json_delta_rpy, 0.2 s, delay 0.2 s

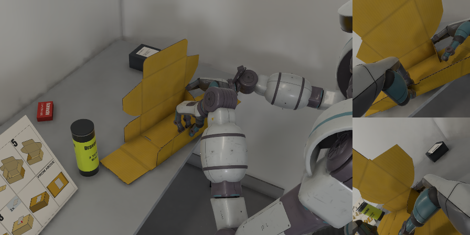R 654 -284 873, 23 95 -21, 96 -25 -9, 119, tips 22 -14 152, 30 128 154, 6 130 155. L 588 -112 869, 5 -1 -100, -99 16 -5, 0, tips 20 -40 152, 29 -56 152, 6 -59 153. Base. Camera 172 840 1810, 33 -68 -65, -88 -47 4

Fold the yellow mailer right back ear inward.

{"right": {"position": {"x": 2.0, "y": -0.7, "z": -1.2}, "index": {"index_x": -0.1, "index_y": -1.6, "index_z": 0.4}}}
